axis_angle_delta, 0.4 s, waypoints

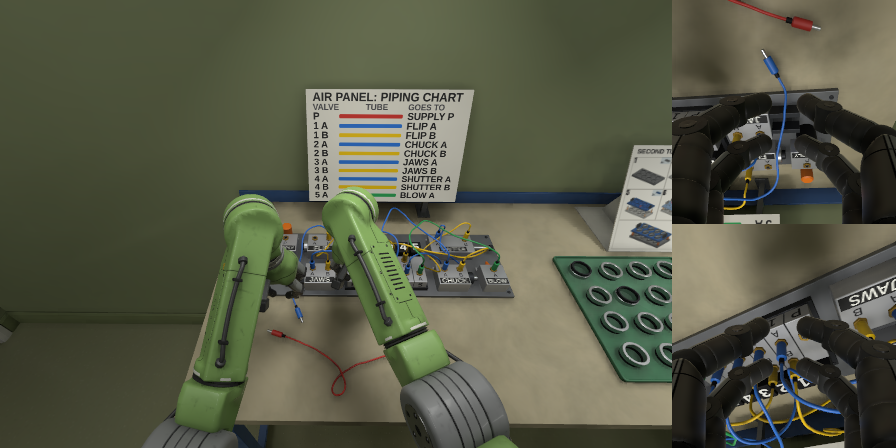R 560 -49 123, 23 -10 -97, 43 90 1, 19, tips 18 -18 146, 18 18 146, -18 17 147, -18 -17 147. L 503 114 158, 24 -3 -97, 11 99 0, 18, tips 18 17 146, 18 -17 146, -18 -17 146, -18 17 146. Base. Head 0 46. Camera 114 1 744, 70 0 -72, 0 -100 0

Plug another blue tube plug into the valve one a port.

right position: -3.0 -0.9 1.9; rotation: -0.20 -0.31 0.93 4.6; thumb: 0.0 0.0 0.0; index: 0.0 -0.1 0.0; middle: 0.0 0.0 0.0; ring: 0.0 0.0 0.0
left position: 0.3 -1.2 -2.3; rotation: 0.03 0.74 0.67 9.4; gripper: 1.8; thumb: 0.0 -0.1 0.0; index: 0.0 0.0 0.0; middle: 0.0 0.0 0.0; ring: 0.0 0.0 0.0
base: 0.0 0.0 0.0
